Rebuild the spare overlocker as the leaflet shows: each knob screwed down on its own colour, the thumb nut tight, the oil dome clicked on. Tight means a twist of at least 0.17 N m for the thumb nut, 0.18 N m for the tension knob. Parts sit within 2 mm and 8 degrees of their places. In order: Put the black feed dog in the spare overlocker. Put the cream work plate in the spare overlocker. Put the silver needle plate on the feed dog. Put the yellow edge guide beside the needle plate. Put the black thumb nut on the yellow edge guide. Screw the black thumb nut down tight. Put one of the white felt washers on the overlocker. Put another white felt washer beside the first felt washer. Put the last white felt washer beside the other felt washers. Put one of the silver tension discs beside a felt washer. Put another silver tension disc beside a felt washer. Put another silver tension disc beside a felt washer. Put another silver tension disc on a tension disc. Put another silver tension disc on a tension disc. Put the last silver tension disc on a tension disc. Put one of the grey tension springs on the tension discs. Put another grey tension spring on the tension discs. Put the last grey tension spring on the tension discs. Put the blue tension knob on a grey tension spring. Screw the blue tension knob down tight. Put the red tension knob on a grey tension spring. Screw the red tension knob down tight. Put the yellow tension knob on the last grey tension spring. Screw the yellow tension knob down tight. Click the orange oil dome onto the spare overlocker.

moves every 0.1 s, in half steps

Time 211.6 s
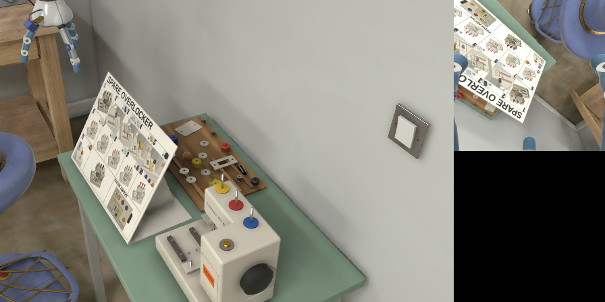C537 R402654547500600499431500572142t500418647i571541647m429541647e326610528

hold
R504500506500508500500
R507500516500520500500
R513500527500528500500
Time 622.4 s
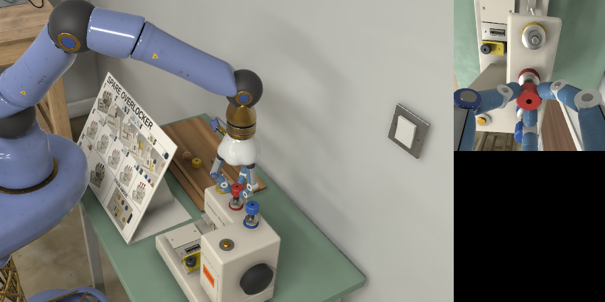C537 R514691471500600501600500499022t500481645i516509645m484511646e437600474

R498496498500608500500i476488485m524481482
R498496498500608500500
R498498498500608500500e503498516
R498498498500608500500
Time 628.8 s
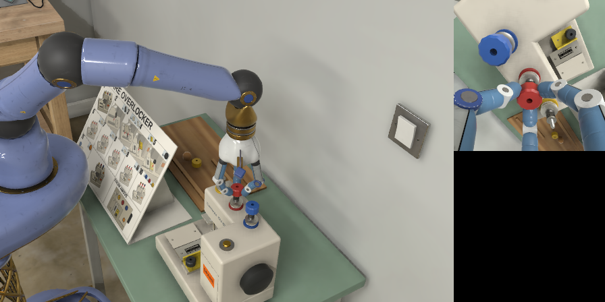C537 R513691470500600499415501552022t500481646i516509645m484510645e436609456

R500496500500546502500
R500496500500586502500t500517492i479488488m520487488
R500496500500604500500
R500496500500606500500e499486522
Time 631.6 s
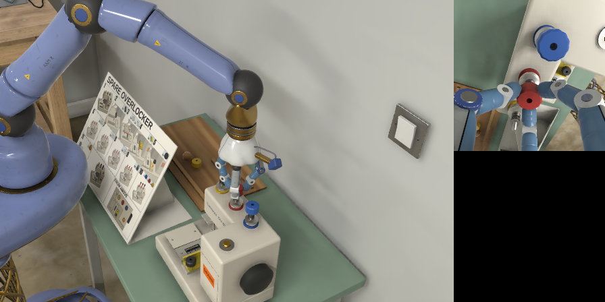C537 R514691469501600500403500476022t500481646i516510646m483510646e441600491

R500498500500562500500i483491490m517488489
hold
hold
hold
Rt500508497i491495496m510493496
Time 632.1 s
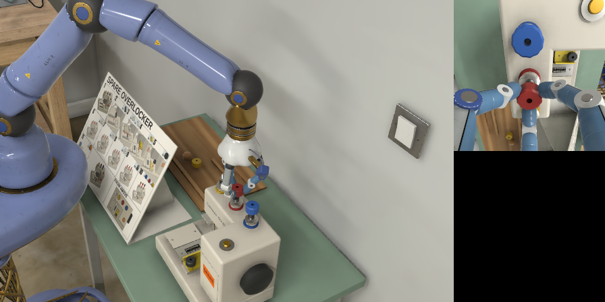C537 R514691469500600500400500503022t500481646i516510646m483510646e441600492

R500498500500494500500t500501500i499500500m501500500
R500498500500456500500t500499500i501500500m499500500
R500500500498414500500t500498500i501500500m499501500
R498500500500396500500t500498499i502500499m499501499
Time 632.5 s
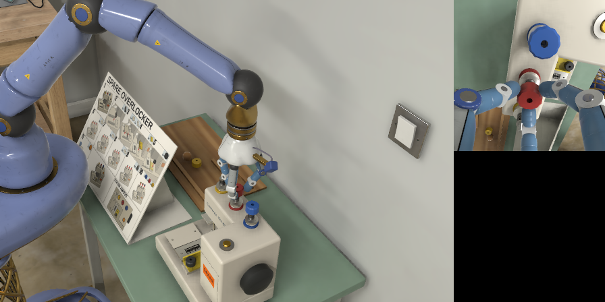C537 R514691469501600499405500470027t500479646i518511646m481510646e441599491

R498498500500392500500t500498499i502501499m498501499
R500498500500392500500t500493500i507504500m494504500e493500474
R500500500500392500500
R500500500500394500500t500495501
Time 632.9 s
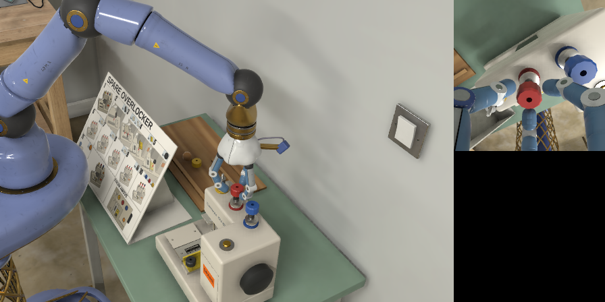C537 R514690469501600500458500409038t500473646i523514646m477514646e439599486

R500500500500394500500m498501501
R500500500500392500500t500498500
R500498500500392500500t500499500
R500498500500392500500e497502472
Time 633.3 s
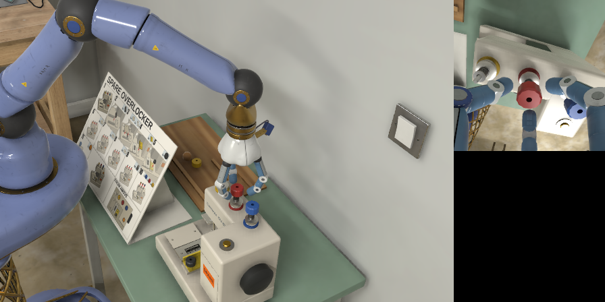C537 R514690470501600500538500407043t500470647i525515646m474515647e438599482

R500500500500394500500i501500500
R500500500500394500500
R500500500500392502500
R500500500500394502500
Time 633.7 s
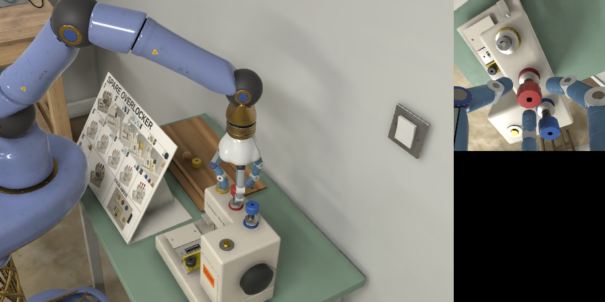C537 R514690470500600501594500465044t500470647i526515646m474515647e438600476

R500500500500394500500
R500500500500392500500e495508470
R500500500500392500500
R500500498500392500500
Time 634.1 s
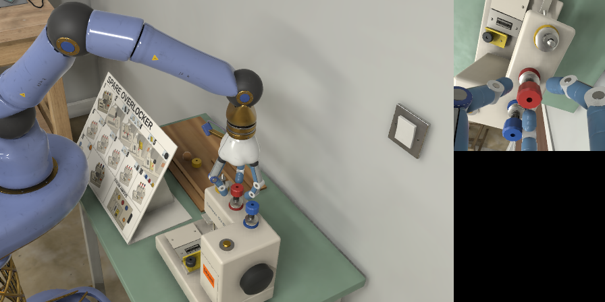C537 R514690470500600500590500545044t500470647i526515646m474515647e437601470

R500498500500394500500
R500500500500394500500
R500500500500394500500t500503500i498499500m502499500
R500498502500392500500t500503499i497498499m505497498e499514470
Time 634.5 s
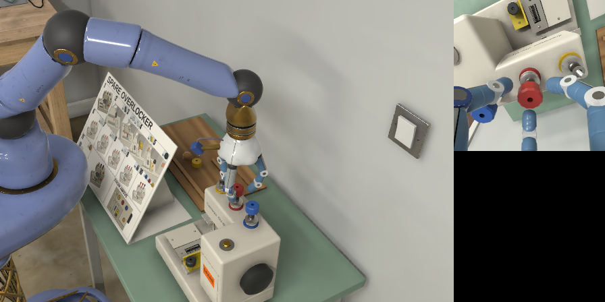C537 R513690470500600500529500596043t500471647i526515646m475515647e436603466

R498498502500392500500t500510496i487493495m514492494
R500500498500394500500t500501500i499500500m502499499
R500500500500394500500t500506499i493496498m507496498
R498500500500394500500t500496502i505503503m494504503
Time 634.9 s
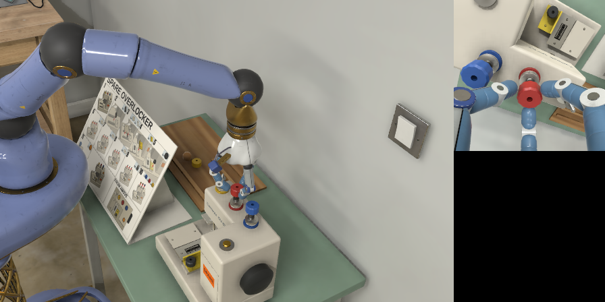C537 R513690470500600500449500586029t500476645i520512645m481510645e436606459

R498500500500400500500i504502502e501518472
R500500498500438500500m493505502
R502500500500478500500m498502501
hold
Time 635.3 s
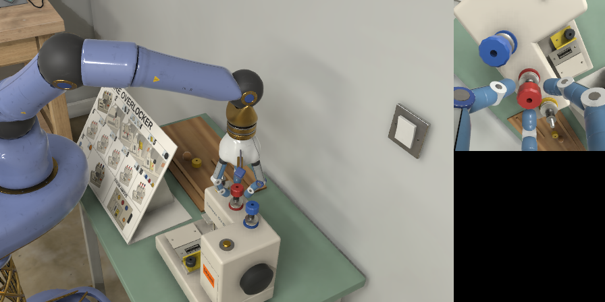C537 R513690469500600499415500552038t500473646i523514646m476514647e436609456

Rt500502500i498499500m503498500
Rt500504500i496498500m505497499
Rt500504500m505497499
Rt500504500i496497500m505497500
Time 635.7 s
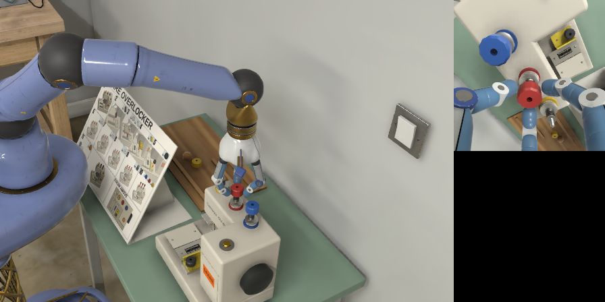C537 R513690470500600499415500553031t500477646i520512647m480512647e436609456

Rt500504500i496497500m504498500
Rt500507498i491495496m509495496
Rt500514493i481489489m519489489
Rt500513494i483491490m517490490
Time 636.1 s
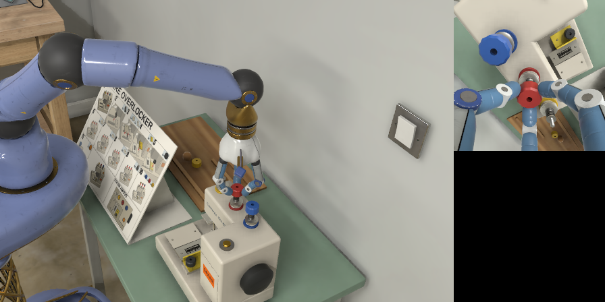C537 R513690470500600499415500553024t500480646i517510646m483510646e436609456

Rt500511495i485492492m515491492
Rm516490491
Rt500511495
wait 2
R500498500500546500500
R500498500500590500500
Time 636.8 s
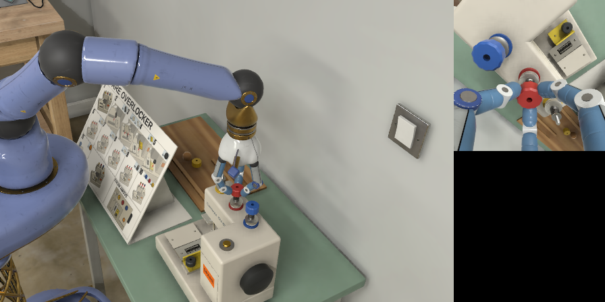C537 R513690470499600500430500571023t500481646i517509646m483510646e436608457

R500498500500606500500t500512494i484491491m517489490
R500498500500606500500t500514493i481490489m519488488
R498498500500606500500t500516492i478489487m521486486e501488522
R498498500500606500500t500517491i477488486m523485485
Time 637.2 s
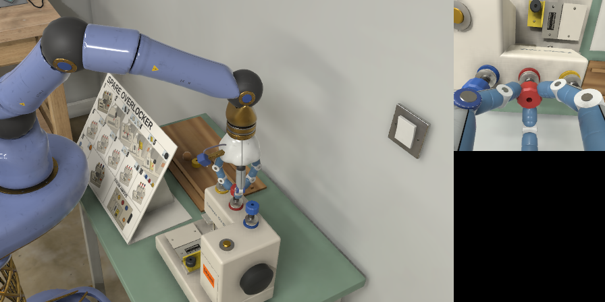C537 R513690470499600500504500600022t500481645i517509645m483510646e436605462

R500498500500606500500
R500498500500604502500
R500498500500606502500
R500498498500606500500
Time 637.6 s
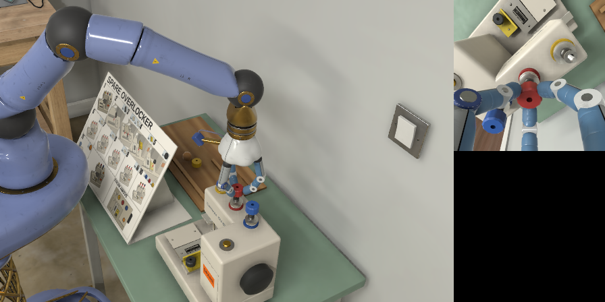C537 R514690470499600501575500566022t500481645i517509645m483510646e437602469

R500498500500606500500e501492518
R500498500500606500500
R500498500500606500500i476489486
R500498500500606500500
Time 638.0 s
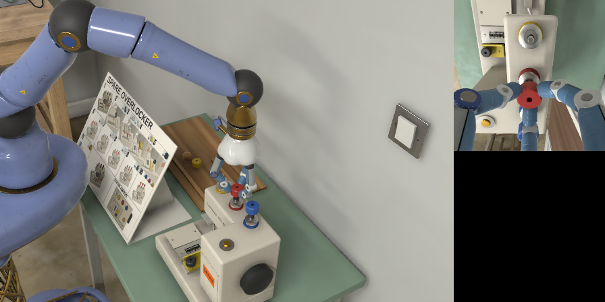C537 R514690471500600501600500491022t500481645i517509645m484510646e437601473

R500498500500608500500
R500498500500606500500
R500498500500606500500e501498518
R500498500500606500500
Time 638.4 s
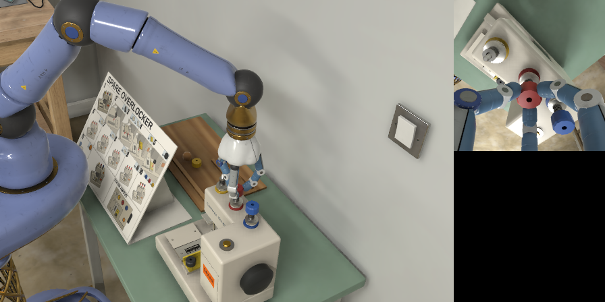C537 R514691470501600501562501422022t500481645i517508645m484510646e438600478

R500498500500606500500
R500498502500606500500t500515492i479492488m519486488
R500498502500606500500t500511495i482496492m514488492
R500498500500608500500t500513494i479495490m516487490
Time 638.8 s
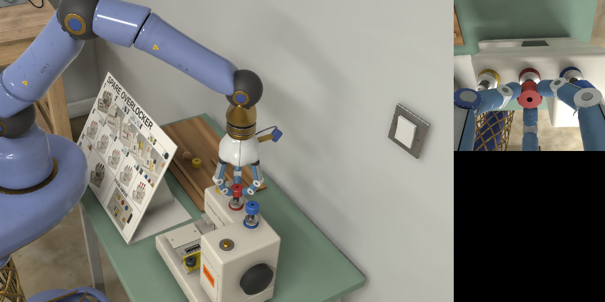C537 R514690470501600501486501401022t500481645i518508646m484511646e439599484

R502498500500608500500t500516492i476493487m519485487e503500516
R502500500500606500500t500517491i473493485m520482485
R500500498500608500500i473494485m519480485
R500498498500600500500i472496485m518479486
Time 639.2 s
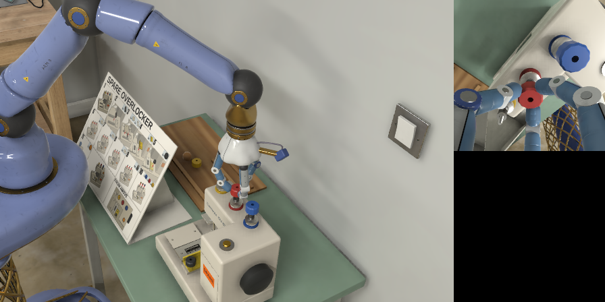C537 R514691470501600500419501441022t500482645i519504645m487514645e440599488

R500498498500562502500i471497485m516478486
R498498500500522502500i472501487m515476486
Ri473503487m514474486
hold
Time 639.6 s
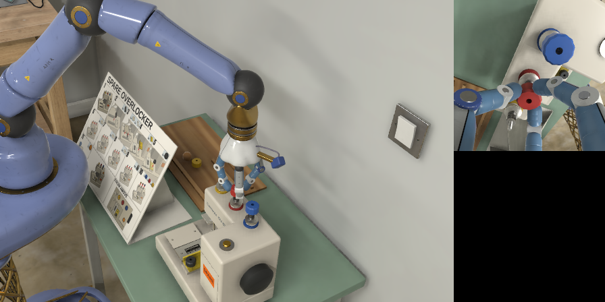C537 R514691469500600500410500457021t500482645i517505645m487515645e441600490

Rt500512494i479500490m513481489
Rt500505498i494499498m504494498
R498498502500496500500t500500499i502498500m500501500
R498498502500468500500t500499500i502499500m499501500
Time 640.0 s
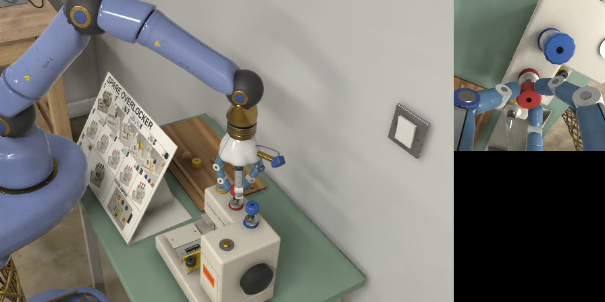C537 R514690469501600500412500452025t500480645i519504645m487516646e440600490

R500500502500436500500t500499500i501500500m498500500
R500500502500420500500t500499500i501500500m497501500
R498500500500422500500t500495500i505503500m494502500e495498480
R498498498500452500500t500491500i507508500m491501500
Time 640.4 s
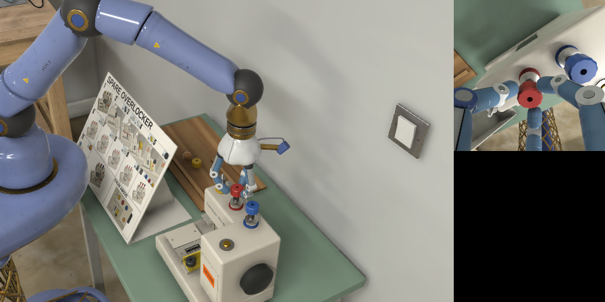C537 R514690470501600500450500413032t500476645i523506646m482517646e440599487

R500498498t500493501i506509501m492499501
Ri502506501m494498501
Rt500501501i497502501m500496501
Rt500507500i491497500m506494500
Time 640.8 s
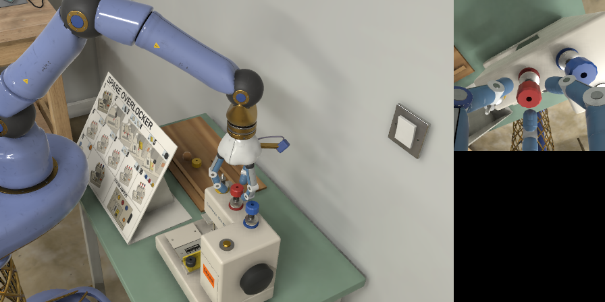C537 R514690469501600500453500412042t500471646i526514647m476515647e439599486

Rt500503500i496499499m503497499
Rt500513495i484491492m516490492
Rt500503500i497498500m503498500
R500500500t500502501i502501502m497502502
Rt500505498i492496497m508496496
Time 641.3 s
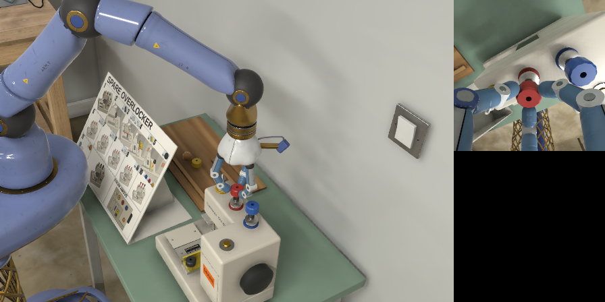C537 R514690469501600500452500412027t500478646i519510646m481511646e439599486

Rt500517491i477487485m524487485
Rt500526484i467481474m534481474
hold
Ri469483476
Rm532483476
hold
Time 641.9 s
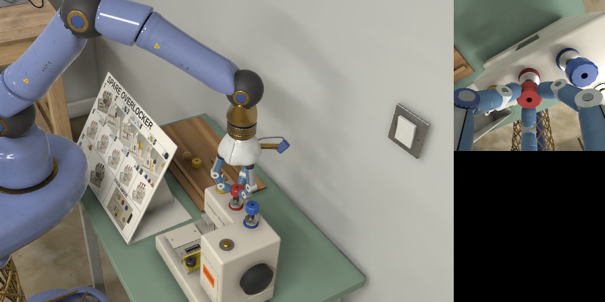C537 R514691470501600500452500412021t500481644i516509644m483509644e440599486

R500498500500504498500
R498498500500530498500
R498498500500560500500
R500498498500572500500
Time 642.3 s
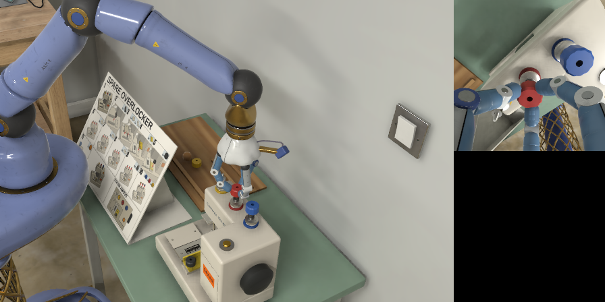C537 R514691470501600500428500430021t500481644i520505644m488512644e439599487

R500498498500574500500i465488475m527479477
R500498498500576500500i463491475m524476478
R502498496500572500500i461494475m521474479
R500496500500544500500i463496477m521471478
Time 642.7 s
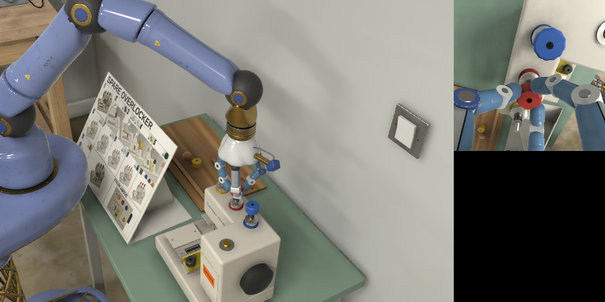C537 R514691469501600500403501475021t500482644i519500643m492517643e440600491

Ri464498478m519468477
R498496500t501524486i463500478m518466477
R498496500500502500500
Rt501519490i470499484m516472482
Rt500507497i490498496m507492496
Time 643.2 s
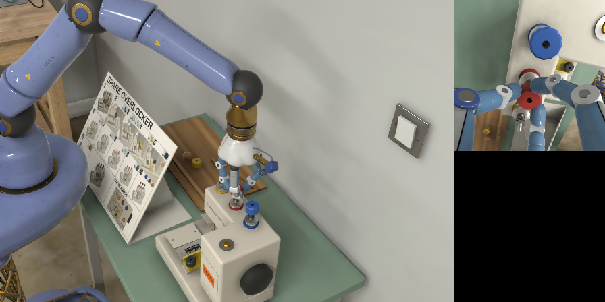C537 R514691469501600500403501477021t500481644i519500643m492517643e441600491

R498498502500496500500t500499500i501500500m499500500
R498498500498466500500t500499500i501501500m499500500e496498488
R498498500498432500500t500499500i500502500m498500500
R500498500500416500500t500499500i500502500m498501500
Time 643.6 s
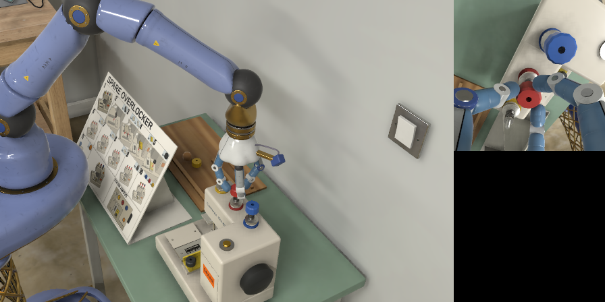C537 R514690469501600499416501445027t500479645i522501644m489518644e440599489

R500500502500414500500t500495500i504505500m493502500
R500500500500414500500t500491501i506508501m489502501
R500500500500420500500i504510502m488498502
R500500500500450500500t500497501i502509502m491496502
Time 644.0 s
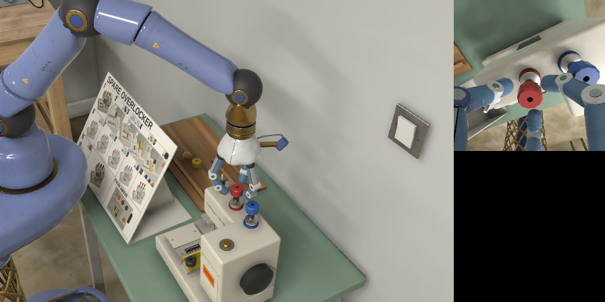C537 R514691470501600500463500407041t500470646i526510645m478518645e439599486

Rt500499501
Ri500503501m497498501
R500500500500500500500t500501501i498501501m500498501
Rt500507500i493497500m506496500
Rt500506500i495498500m504497500
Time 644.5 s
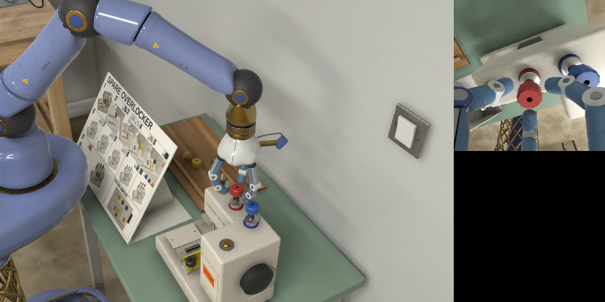C537 R514691470501600500466500406039t500472647i524513647m476514647e439599486

Rt500509497i489494496m511494496
Rt500501500i498499500m501499500
Rt500503501i497498501m502498501
Rt500503499i495497498m505497498
Rt500516492i480488488m520488488
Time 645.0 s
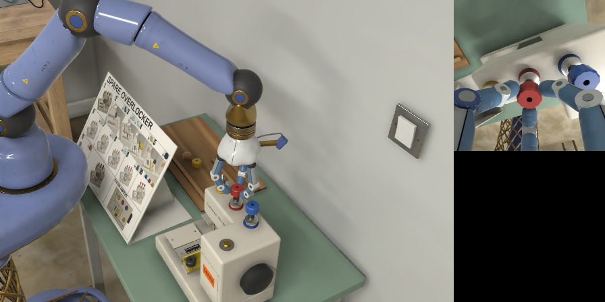C537 R514691470501600500466500406026t500479646i518510646m482510646e439599486

Rt500518490i476487484m523487485
Rt500516492i478488486m521488487
Rt500517491i477487485m522487486
Rt500518490i476486484m524485484
Rt500519490i475486483
R500496502500506500500t500520489i474485482m525484482
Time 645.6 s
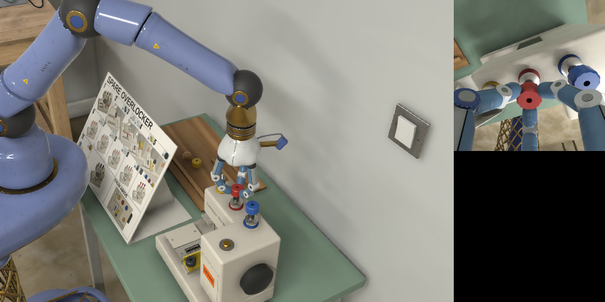C537 R514691470501600500465500406022t500481645i516509645m484510645e439599486

R500496502500538500500i473485481m526484482
R498496502500570500500t500521489m527483481
R500496500500584500500t500523487i468485477m528480478e502500510
R502496498500588500500t500524486i465487475m527477477
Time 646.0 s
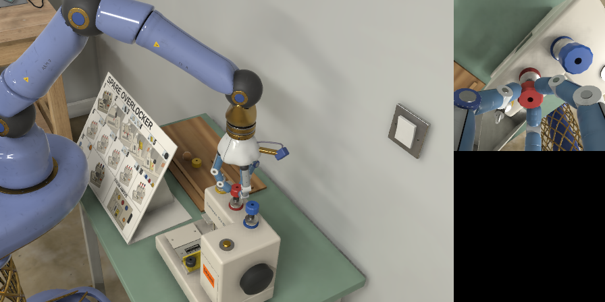C537 R514691470501600500424500436022t500482644i520503645m489514644e440599488

R502496496500588500500t500523486i463491475m524475478
R502496496500582500500t500522487i462495477m520473480
R498496500500552500500i466500481m518470480
Rt500520489i468504483m515467481
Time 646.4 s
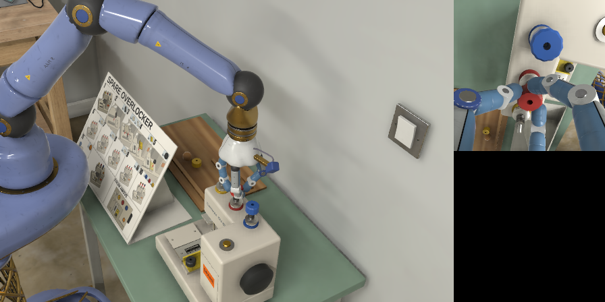C537 R514691469501600500403501478021t500482644i517497643m492518643e441600491

Rt501519489i469507484m513466481
Rt501518490i469509485m512465481
R498494502500502500500t501514493i475507489m510472487
Rt500505498i493500497m505491497
Rt500499500i500499500m500501500
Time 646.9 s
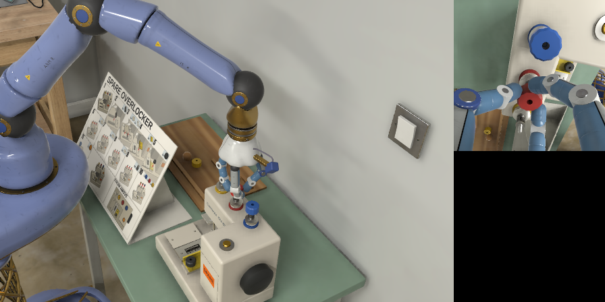C537 R514691469500600500402500478022t500482644i518497643m492518644e441600491

R496496500t500499500i500501500m499500500
Rt500499500i500502500m497500500
R498498500t500499499i500502499m497500500
Rt500495500i505507500m492502501
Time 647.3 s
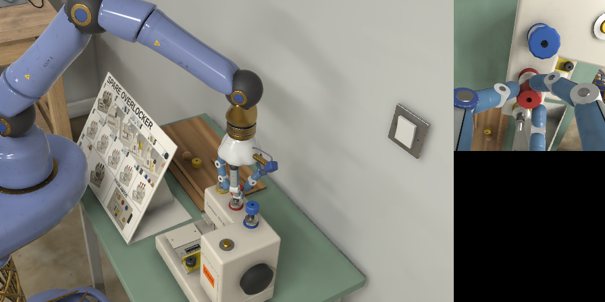C537 R514691469501600500402501478027t500479645i521498644m490519644e440600491

Rt500491501i507512502m489499502
Rt500491502i506515503m489497502
Rt500496501i502511502m491496501
R500502500i500506501m494497501
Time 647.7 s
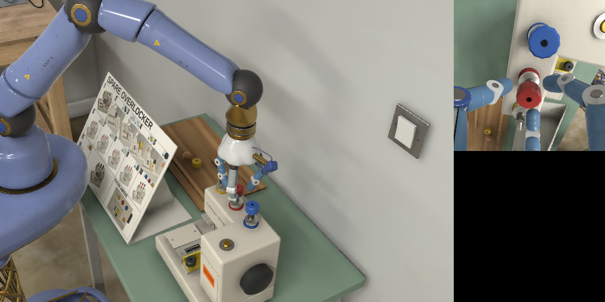C537 R514690469501600500402500479042t500470646i526512646m478517646e440600491

hold
hold
hold
R498476502i499500500m500499500
